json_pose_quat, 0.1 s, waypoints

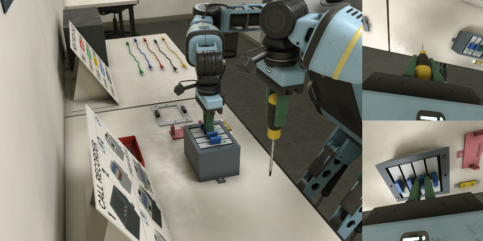R 479 -7 117, 0 0 -100, 1 -100 0, 11. L 435 313 312, -1 0 -100, 1 -100 0, 29. Base. Camera 794 965 702, -20 -85 -48, -97 25 -4
{"right": {"position": [0.479, -0.007, 0.117], "rotation": [0.002, 1.000, 0.004, 0.001], "gripper": 0.011}, "left": {"position": [0.435, 0.313, 0.312], "rotation": [0.000, 1.000, 0.005, -0.003], "gripper": 0.029}, "base": [0.000, 0.000, 0.000]}

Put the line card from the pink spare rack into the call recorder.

{"right": {"position": [0.478, -0.007, 0.113], "rotation": [-0.001, 1.000, 0.001, -0.002], "gripper": 0.000}, "left": {"position": [0.435, 0.313, 0.313], "rotation": [-0.001, 1.000, 0.008, 0.000], "gripper": 0.000}, "base": [-0.001, 0.000, 0.000]}
